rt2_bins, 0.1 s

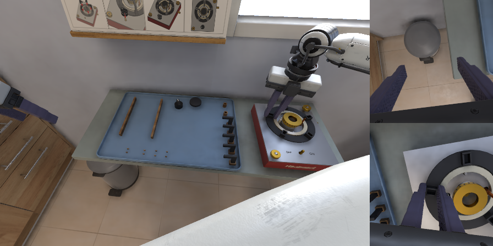R 399 -451 79, 0 0 -100, -68 -74 0, 21. L 590 286 144, 28 -13 -95, -44 -90 0, 93. Base. Head -20 52. Camera 141 -26 520, 58 -21 -79, -34 -94 0

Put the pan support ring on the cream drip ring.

0 128 128 127 128 128 128 254 128 128 128 128 128 128 69 128 128 128 128 128
